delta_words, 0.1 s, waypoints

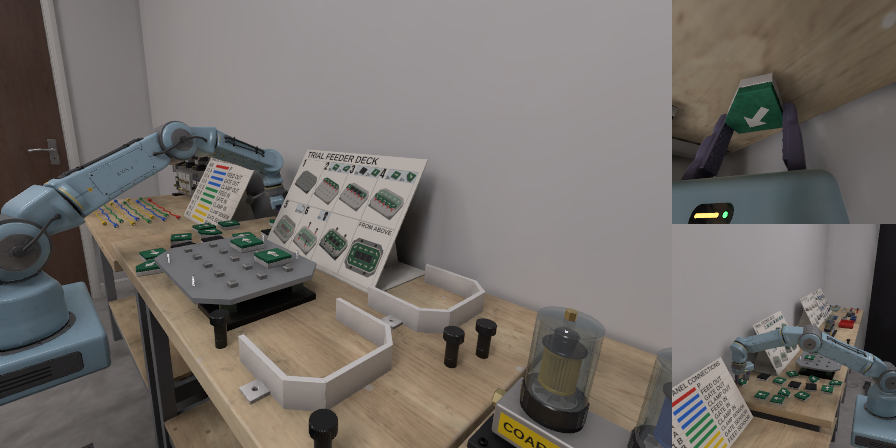R -187 296 1173, 18 98 4, -23 1 97, 54. Base. Camera 315, 1 26 97, 100 -2 0

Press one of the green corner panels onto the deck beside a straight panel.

R left 25 up 45 near 36 ccw 1 close 9
